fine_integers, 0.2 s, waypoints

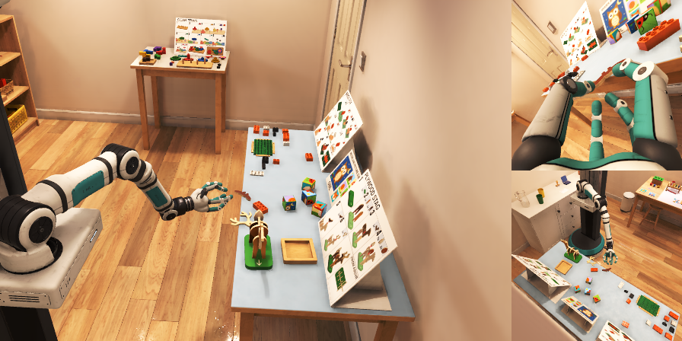R 500 672 15, 85 53 -1, -1 -1 -100, 26, tips 0 -18 147, 48 -16 147, 13 18 147, -13 18 147, -48 -16 147. Base. Camera 629 -807 1048, 0 85 -52, 100 3 5
49997,67192,1517,-14298,7929,-7890,2578,0,-1844,14666,4846,-1585,14669,1314,1775,14676,-1297,1795,14673,-4838,-1579,14676,0,0,0

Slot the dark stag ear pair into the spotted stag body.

50349,67260,1232,-14315,7910,-7901,2575,0,-1776,14611,4809,-1554,14672,1310,1766,14679,-1298,1786,14677,-4821,-1618,14683,13,27,0
